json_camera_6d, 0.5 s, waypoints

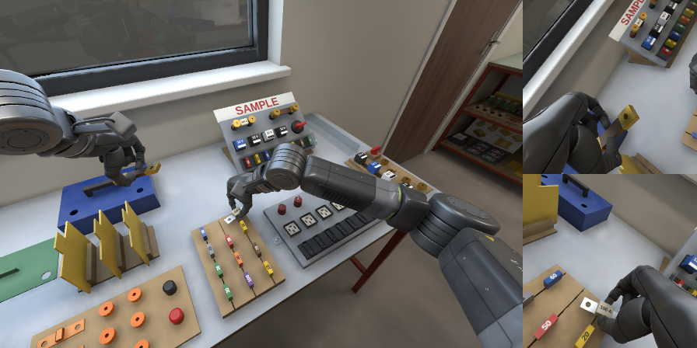R -63 96 576, -16 81 57, -68 -50 53, 6, tips 15 31 124, 16 61 125, 7 44 65, -10 41 58, -21 40 52. L -261 5 449, 0 73 68, 0 68 -73, 5, tips 18 -33 107, 19 -61 108, 6 -45 63, -10 -43 56, -22 -42 51. Base. Head 0 40. Camera 512, 0 -73 -68
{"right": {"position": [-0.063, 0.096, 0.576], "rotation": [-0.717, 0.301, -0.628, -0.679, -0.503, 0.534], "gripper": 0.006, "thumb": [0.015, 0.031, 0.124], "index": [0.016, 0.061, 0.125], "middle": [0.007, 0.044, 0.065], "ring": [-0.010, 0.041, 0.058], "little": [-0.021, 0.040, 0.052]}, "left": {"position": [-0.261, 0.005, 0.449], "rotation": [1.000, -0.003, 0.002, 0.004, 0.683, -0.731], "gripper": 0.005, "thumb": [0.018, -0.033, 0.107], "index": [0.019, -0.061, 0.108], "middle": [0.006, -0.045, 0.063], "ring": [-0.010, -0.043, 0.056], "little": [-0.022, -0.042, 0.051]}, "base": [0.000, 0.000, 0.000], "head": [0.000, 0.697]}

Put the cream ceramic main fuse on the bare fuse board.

{"right": {"position": [-0.043, 0.016, 0.500], "rotation": [-0.793, 0.239, -0.561, -0.585, -0.555, 0.591], "gripper": 0.000, "thumb": [0.016, 0.038, 0.122], "index": [0.017, 0.054, 0.123], "middle": [0.007, 0.045, 0.063], "ring": [-0.011, 0.043, 0.056], "little": [-0.021, 0.042, 0.051]}, "left": {"position": [-0.261, 0.005, 0.449], "rotation": [1.000, -0.003, 0.002, 0.004, 0.683, -0.730], "gripper": 0.000, "thumb": [0.018, -0.040, 0.103], "index": [0.020, -0.053, 0.103], "middle": [0.006, -0.045, 0.062], "ring": [-0.010, -0.044, 0.055], "little": [-0.022, -0.042, 0.052]}, "base": [0.000, 0.000, 0.000], "head": [-0.001, 0.696]}
